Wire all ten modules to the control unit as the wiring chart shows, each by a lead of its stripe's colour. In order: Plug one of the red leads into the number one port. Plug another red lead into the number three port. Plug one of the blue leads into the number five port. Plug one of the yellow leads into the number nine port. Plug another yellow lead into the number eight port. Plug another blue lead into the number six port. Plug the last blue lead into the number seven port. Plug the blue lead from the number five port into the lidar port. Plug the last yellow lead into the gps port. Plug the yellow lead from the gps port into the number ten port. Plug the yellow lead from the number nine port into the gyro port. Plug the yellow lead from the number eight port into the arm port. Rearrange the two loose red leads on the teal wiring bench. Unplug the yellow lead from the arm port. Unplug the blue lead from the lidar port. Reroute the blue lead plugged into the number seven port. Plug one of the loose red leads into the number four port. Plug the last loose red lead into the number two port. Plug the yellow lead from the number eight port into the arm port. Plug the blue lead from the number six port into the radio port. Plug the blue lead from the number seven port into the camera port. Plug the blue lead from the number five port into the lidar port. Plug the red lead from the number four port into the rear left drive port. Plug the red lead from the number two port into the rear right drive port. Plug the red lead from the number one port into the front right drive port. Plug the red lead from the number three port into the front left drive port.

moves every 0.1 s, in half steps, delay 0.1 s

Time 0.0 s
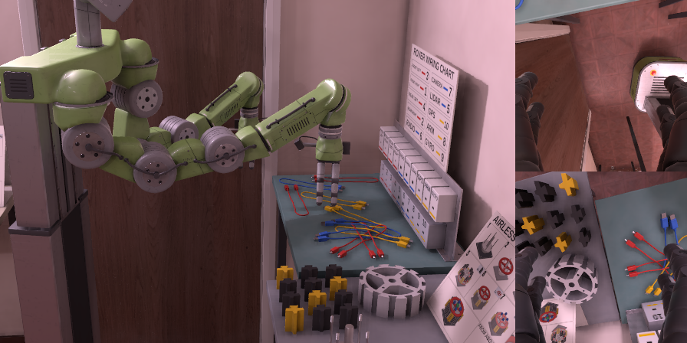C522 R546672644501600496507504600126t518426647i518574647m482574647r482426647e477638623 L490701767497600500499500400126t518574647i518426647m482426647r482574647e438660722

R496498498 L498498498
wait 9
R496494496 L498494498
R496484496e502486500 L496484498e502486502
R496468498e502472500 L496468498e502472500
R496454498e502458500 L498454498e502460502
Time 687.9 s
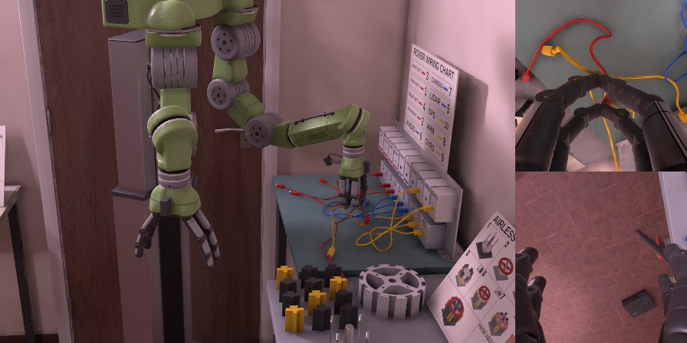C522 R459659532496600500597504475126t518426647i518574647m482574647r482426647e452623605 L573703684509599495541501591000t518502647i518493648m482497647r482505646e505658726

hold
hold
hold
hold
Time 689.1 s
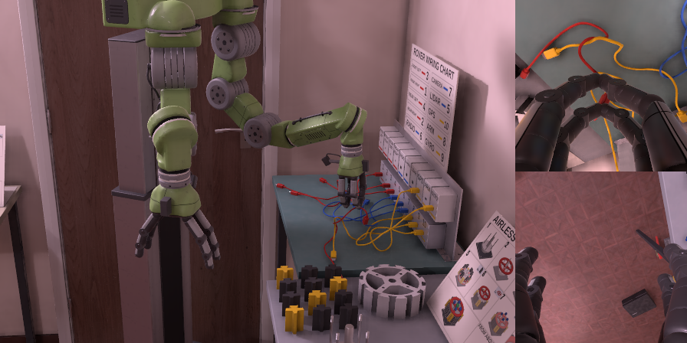C522 R459659532496600500597504475126t518426647i518574647m482574647r482426647e452623605 L573703684509599494541501591000t518502647i518493648m482497647r482505646e504658727

hold
hold
L498500502500498500500
L496500502500496500500
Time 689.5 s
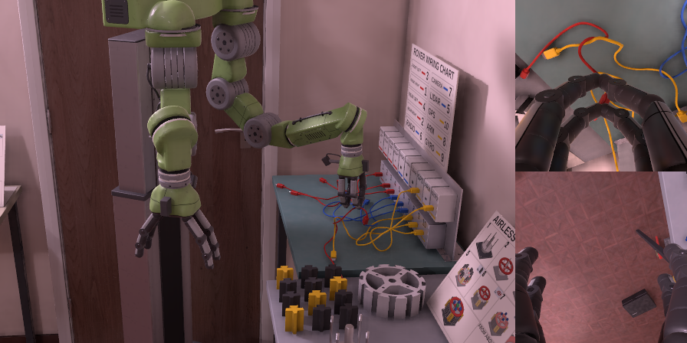C522 R459659532496600500597504475126t518426647i518574647m482574647r482426647e452623605 L573703684509599494540501592000t518502647i518493648m482497647r482505646e504658727

L492500502502494500500
L488500502502490500500
L482500500504484502500
L478500500504480502500
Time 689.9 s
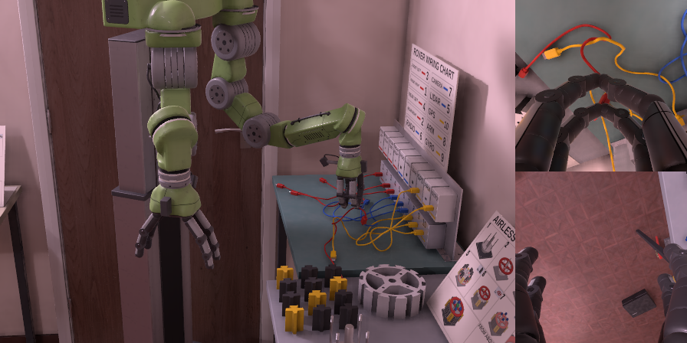C522 R459659532496600500597504475126t518426647i518574647m482574647r482426647e452623605 L571703684510599496535500594000t518502647i518493648m482497647r482505646e503658727

L476500502506476504500
L472502503506472504500
L468502501506468504500e494496496
L466502501506466506500
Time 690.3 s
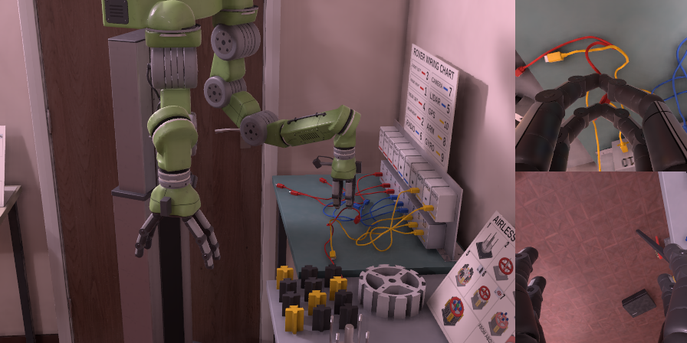C522 R459659532496600500597504475126t518426647i518574647m482574647r482426647e452623605 L565703685507600502516496599000t518502647i518493648m482497647r482505646e502657727

L464502503508466506500
L462500501508464508500
L462500501506464508500
L462502503504464508500
